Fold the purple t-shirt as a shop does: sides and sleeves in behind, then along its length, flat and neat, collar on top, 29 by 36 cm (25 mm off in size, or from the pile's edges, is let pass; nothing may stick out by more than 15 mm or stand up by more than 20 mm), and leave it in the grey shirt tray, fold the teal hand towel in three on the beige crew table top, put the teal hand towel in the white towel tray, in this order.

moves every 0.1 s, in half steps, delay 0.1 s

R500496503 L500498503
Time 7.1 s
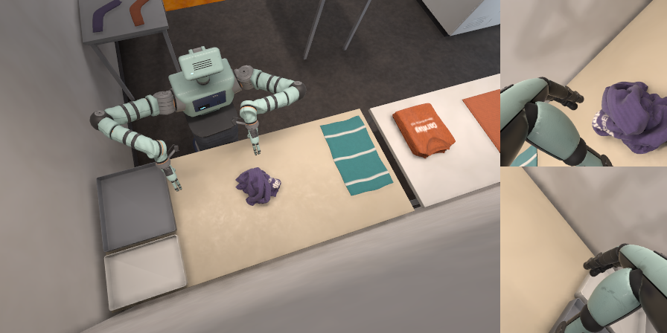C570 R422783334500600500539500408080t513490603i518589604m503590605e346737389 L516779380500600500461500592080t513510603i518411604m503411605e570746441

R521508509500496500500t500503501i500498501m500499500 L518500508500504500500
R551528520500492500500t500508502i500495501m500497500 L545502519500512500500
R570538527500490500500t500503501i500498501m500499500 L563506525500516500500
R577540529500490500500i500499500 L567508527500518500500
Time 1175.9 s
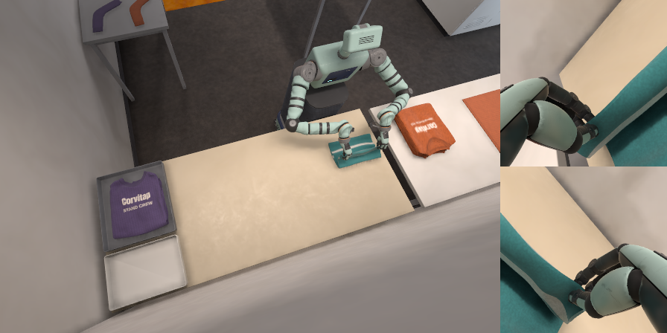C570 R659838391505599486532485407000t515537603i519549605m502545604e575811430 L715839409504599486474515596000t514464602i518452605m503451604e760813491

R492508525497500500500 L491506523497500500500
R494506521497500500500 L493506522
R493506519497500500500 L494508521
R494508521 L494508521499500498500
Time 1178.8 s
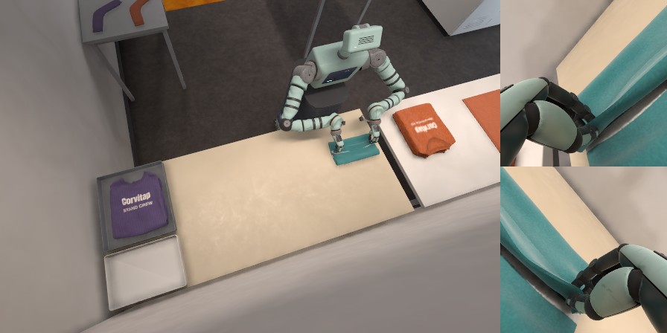C570 R654848406507598480532479408009t513529604i518551606m504551606e569819436 L711848423505598480474520594003t514467603i518451605m503450605e761821500

Rt499499500i500501500 Lt499507501m500498500
Rt500498500i500503500m500502500 Lt499506501i500496500m500497500
Lm500497500
Lt500502500
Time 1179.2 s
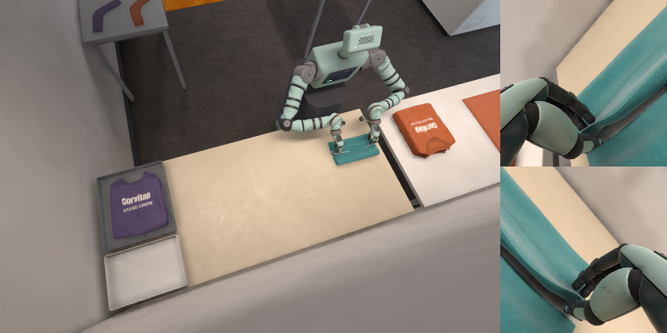C570 R654848406507598480532479408016t513525605i517553605m503554605e569819436 L711848423505598480474520594016t512475605i517447605m503447605e761821500

hold
Rt500498500i500503500m500503500 Lt500502500i500497500m500497500
Rt500497500i500503500 Lt500503500m500497500
hold
hold
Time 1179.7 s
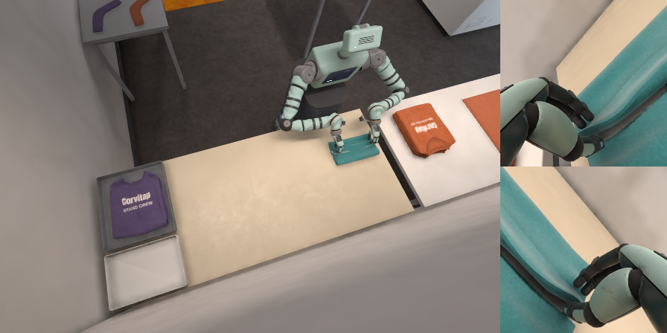C570 R654848406507598480532479408022t513522605i517557605m503557606e569819436 L711848423505598480474520594022t512478604i517443605m503443605e761821500

Rt500498500i500502500m500502500 Lt500503500i500497500m500497500
Rt500497500i500503500m500503500 Lt500503500i500497500m500497500
hold
hold
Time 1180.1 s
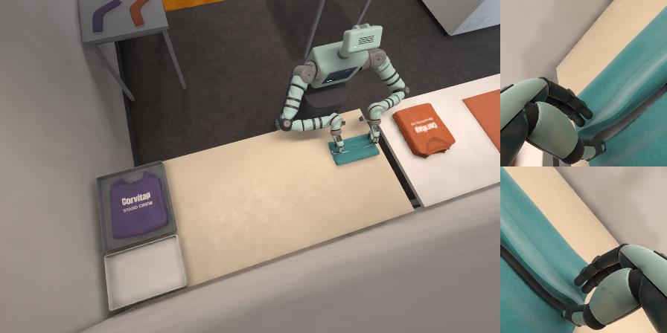C570 R654848406507598480532479408028t512519604i517560605m503560606e569819436 L711848423505598480474520594028t512481604i517440605m503440605e761821500

Rt500498500i500502500m500502500 Lt501503500i500497500m500497500
Rt500496500i500504500m500504500 Lt501504500i500496500m500497500
Lm500497500
Li500499500
hold
